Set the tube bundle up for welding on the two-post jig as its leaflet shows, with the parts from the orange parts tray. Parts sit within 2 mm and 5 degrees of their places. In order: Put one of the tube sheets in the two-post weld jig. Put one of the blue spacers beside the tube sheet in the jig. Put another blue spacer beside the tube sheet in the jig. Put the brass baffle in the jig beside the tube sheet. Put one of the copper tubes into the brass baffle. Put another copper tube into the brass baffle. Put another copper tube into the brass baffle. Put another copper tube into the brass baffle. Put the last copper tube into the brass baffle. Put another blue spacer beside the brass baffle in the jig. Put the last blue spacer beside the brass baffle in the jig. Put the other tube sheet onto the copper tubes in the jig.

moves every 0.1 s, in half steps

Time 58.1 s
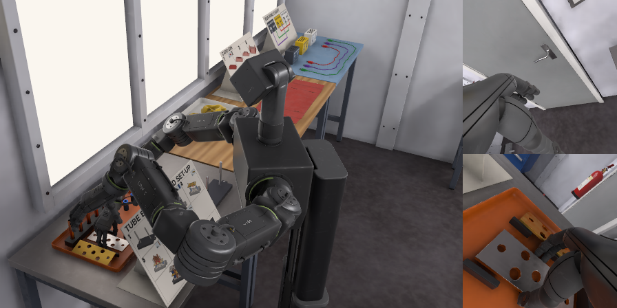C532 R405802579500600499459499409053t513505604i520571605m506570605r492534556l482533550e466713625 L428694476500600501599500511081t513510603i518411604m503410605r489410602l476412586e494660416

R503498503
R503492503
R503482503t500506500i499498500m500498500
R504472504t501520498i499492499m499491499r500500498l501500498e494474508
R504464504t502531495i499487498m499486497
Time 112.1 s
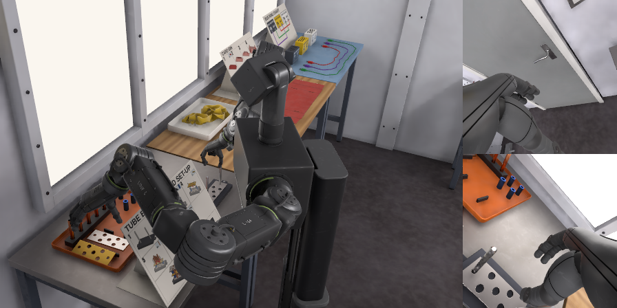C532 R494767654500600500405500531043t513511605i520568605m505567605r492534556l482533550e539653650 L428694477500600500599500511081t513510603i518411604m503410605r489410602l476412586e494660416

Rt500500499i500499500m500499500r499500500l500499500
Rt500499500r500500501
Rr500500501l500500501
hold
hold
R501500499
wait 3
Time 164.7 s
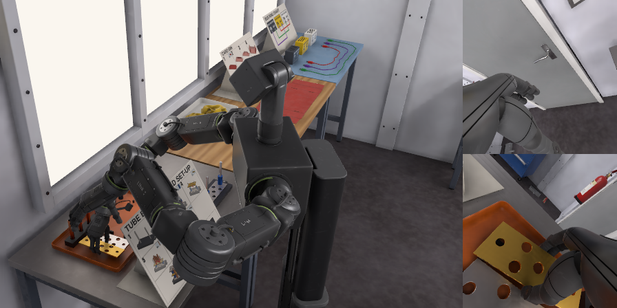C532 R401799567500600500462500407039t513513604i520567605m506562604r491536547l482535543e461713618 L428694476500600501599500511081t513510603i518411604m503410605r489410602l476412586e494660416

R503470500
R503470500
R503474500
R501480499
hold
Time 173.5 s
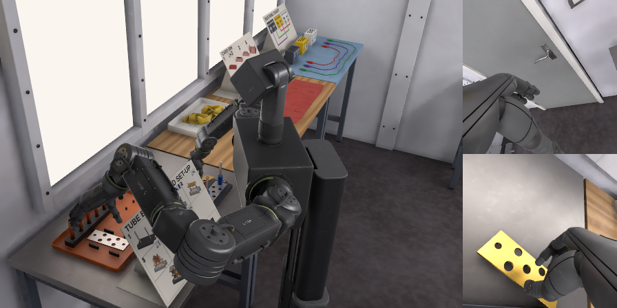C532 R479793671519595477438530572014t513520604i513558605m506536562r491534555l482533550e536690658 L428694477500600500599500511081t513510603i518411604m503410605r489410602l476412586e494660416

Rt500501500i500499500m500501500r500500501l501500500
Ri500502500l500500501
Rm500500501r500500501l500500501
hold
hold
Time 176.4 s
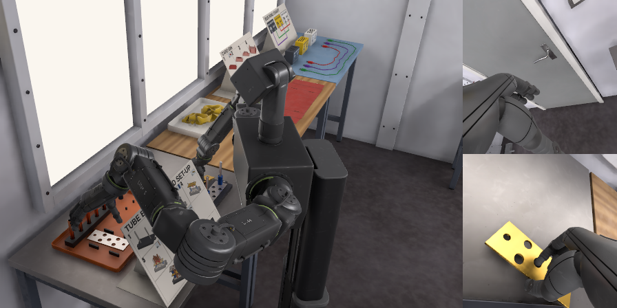C532 R480799669519596477438530573013t513521604i513558605m506536562r491534556l482533550e529688659 L428694477500600500599500511081t513510603i518411604m503410605r489410602l476412586e494660416

R504508499
R504506499e480496502
R503504497
hold
hold
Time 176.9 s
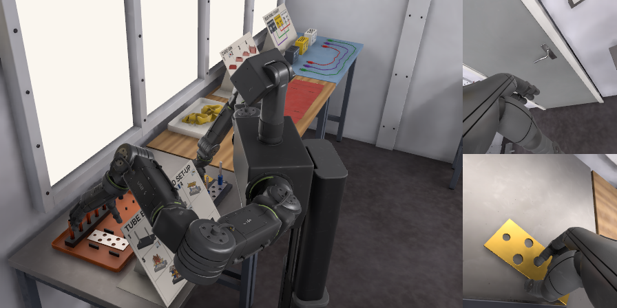C532 R481801669519596477438530573013t513521604i513558605m506536562r491534556l482533550e525688659 L428694477500600500599500511081t513510603i518411604m503410605r489410602l476412586e494660416

hold
hold
R503502500
R501506501
R503506503e482498501
R505504506
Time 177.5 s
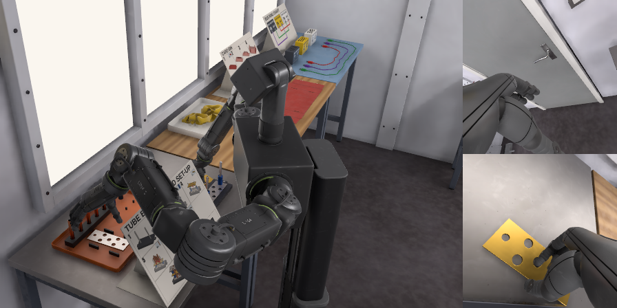C532 R481801669519596477438529573012t513521604i513556605m506536562r491534556l482533550e524688659 L428694477500600500599500511081t513510603i518411604m503410605r489410602l476412586e494660416

R510502510
R512502516i499502501
R516502523499498499500e489494503
R520502530i499504501
R522502535i498505501e484492501
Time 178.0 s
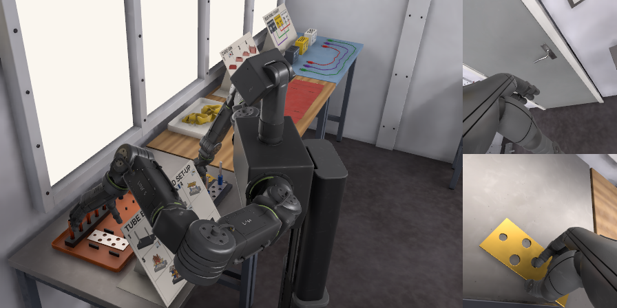C532 R483802673519595477437530572011t513521604i513554605m506536562r491534556l482533550e522687659 L428694476500600501599500511081t513510603i518411604m503410605r489410602l476412586e494660416

R523502536500498500500i498506501
R523500536500496500500i498507501e484494501 Le500500500
R523500536500494500500i498508501
R523502536501494499500i498508501
R523502536501494499500i499508501
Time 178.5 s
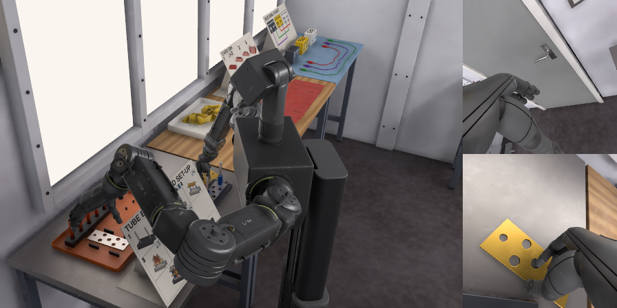C532 R486802679520595477435530570012t513521604i513555605m506536562r491534556l482533550e520685659 L428694476500600501599500511081t513510603i518411604m503410605r489410602l476412586e494660416

R524502537501492499500i499508501
R525502535500492500500i499509501
R519502529i498509502
R512502516
hold
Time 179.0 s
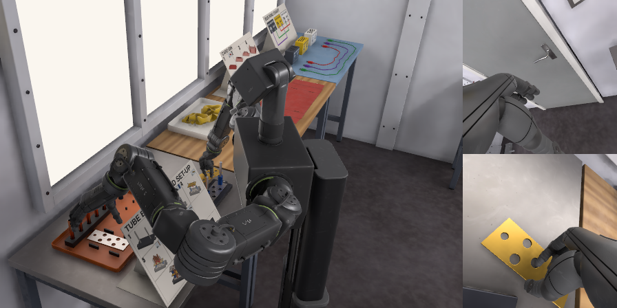C532 R489801685520596478432530567012t513521604i513556606m506536562r491534556l482533550e520685659 L428694476500600501599500511081t513510603i518411604m503410605r489410602l476412586e494660416

Ri498509501
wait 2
R507502507501498499500i498509500
R510500513501496499500i498510500
R511500517501494499500
R512500519499494499500
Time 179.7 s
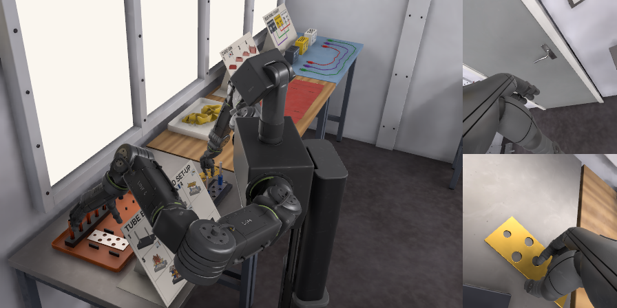C532 R490801686521596479431529566014t513521604i512560605m506536562r491534556l482533550e519685659 L428694476500600501599500511081t513510603i518411604m503410605r489410602l476412586e494660416

R515502524499492499500
R519502529499490499500i499505501
R523502533501488499500i499504501
R523502536501488499500i499503501
R524502537500486500500
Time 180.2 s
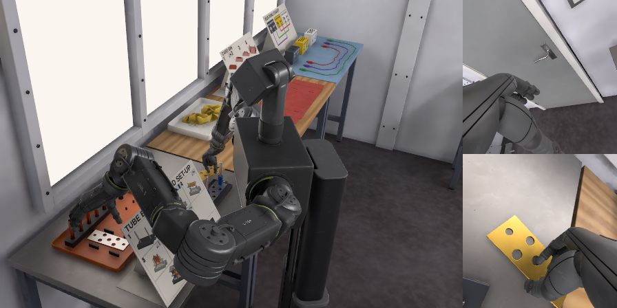C532 R493801692523595481426530561014t513521604i512560606m506536562r491534556l482533550e517686659 L428694476500600501599500511081t513510603i518411604m503410605r489410602l476412586e494660416

R524502537500486500500i499502500
R524502537500484500500
R523502536501482499500i499502500
R523502536501482499500i499502500
R525500535501482499500
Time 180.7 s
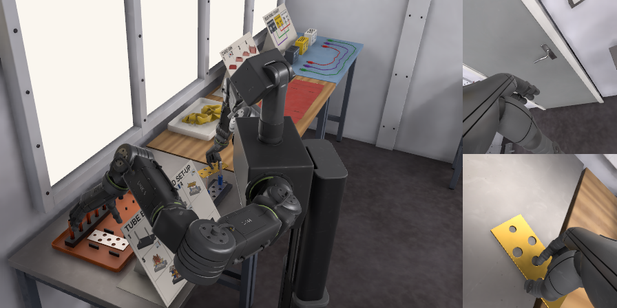C532 R497801699524595483421530553014t513521604i512559605m506536562r491534556l482533550e515690658 L428694476500600501599500511081t513510603i518411604m503410605r489410602l476412586e494660416

R522500532500484500500i499501500
R519500529501486499500i499501501
R514502520500488500500
R511500514501490499500
Ri499501500
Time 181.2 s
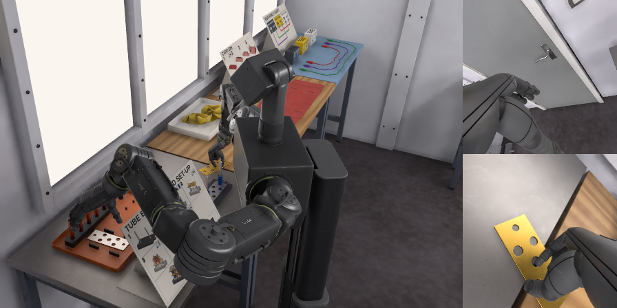C532 R500801704526595485416530544013t513521604i512558606m506536562r491534556l482533550e512694658 L428694476500600501599500511081t513510603i518411604m503410605r489410602l476412586e494660416

R507502504
hold
Ri500501500
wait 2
R503500500i500501500
R506500503
hold
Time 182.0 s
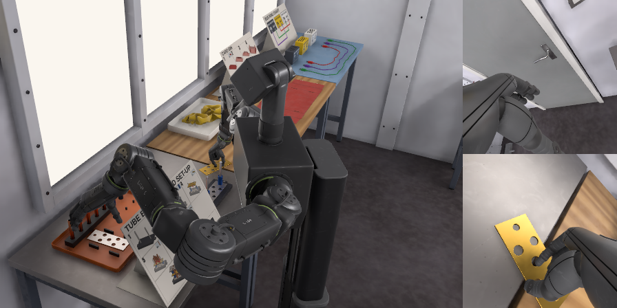C532 R501801705527595486415530544013t513521604i513557606m506536562r491534556l482533550e512695657 L428694477500600500599500511081t513510603i518411604m503410605r489410602l476412586e494660416

R505498506
hold
hold
Ri500502499
hold
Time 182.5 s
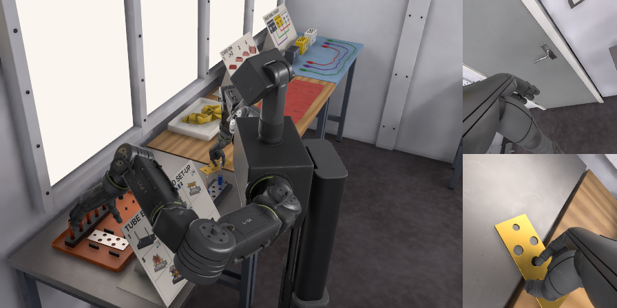C532 R501801706527595486415530544013t513521604i513558605m506536562r491534556l482533550e511696657 L428694477500600500599500511081t513510603i518411604m503410605r489410602l476412586e494660416

R502498496
R500498494
R500500494i499501501
R500502494i499500501
R502504496
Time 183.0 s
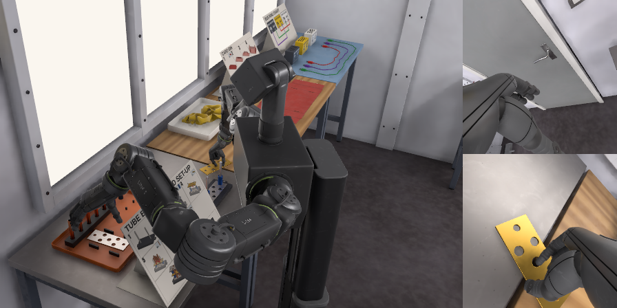C532 R501801706527595486415530544013t513521604i512558605m506536562r491534556l482533550e512695657 L428694477500600500599500511081t513510603i518411604m503410605r489410602l476412586e494660416

hold
R501504499
hold
Ri500501500
Ri500501501
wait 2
